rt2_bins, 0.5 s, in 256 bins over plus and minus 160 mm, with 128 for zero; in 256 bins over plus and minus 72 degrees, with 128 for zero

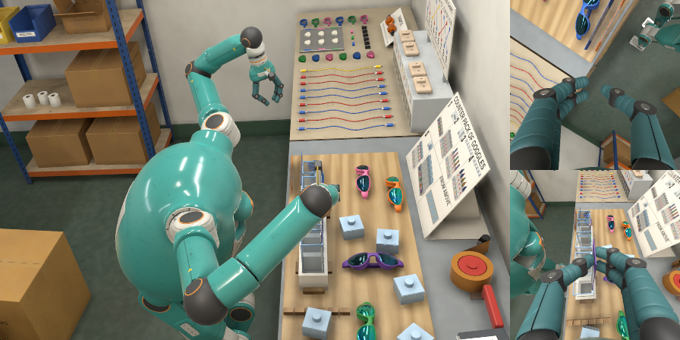R 401 -157 331, 5 81 -58, 100 -2 6, 0, tips 0 -8 145, 12 6 146, -12 5 146. L 228 422 269, 18 0 -98, -85 -50 -16, 16, tips 0 17 145, 12 -16 146, -12 -16 147. Base. Camera 421 -1213 1220, -13 79 -60, 99 9 -11

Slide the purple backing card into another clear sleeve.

0 125 119 59 134 128 124 255 128 128 128 128 128 128 128 128 128 128 128 128 128 128 128 223 128 128 128 128 128 128 128 128 128 128 128 128
